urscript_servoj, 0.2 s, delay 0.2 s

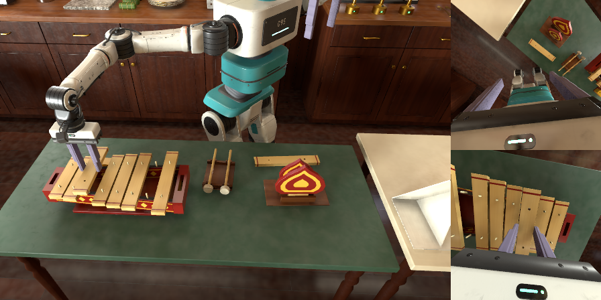R joints 90 132 -95 72 -88 85 -11, -7 -753 157, 0 0 -100, -74 -67 0, 41. L joints 123 9 -69 89 -55 112 -86, 305 -5 481, 0 0 -100, 0 -100 0, 128. Torso joints 379. Base. Camera 789 -952 871, -51 53 -68, 72 70 0
servoj([1.5629, 2.2978, -1.6630, 1.2624, -1.5377, 1.4817, -0.1987]) # right
rq_move(173) # right
servoj([2.1399, 0.1505, -1.2116, 1.5590, -0.9641, 1.9576, -1.5033]) # left
rq_move(0) # left
set_torso([0.379])
set_base([0.000, 0.000, 0.0000])

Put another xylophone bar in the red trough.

servoj([1.5882, 2.2964, -1.7240, 1.2565, -1.5398, 1.4365, -0.2040]) # right
rq_move(192) # right
set_base([0.000, 0.000, 0.0001])
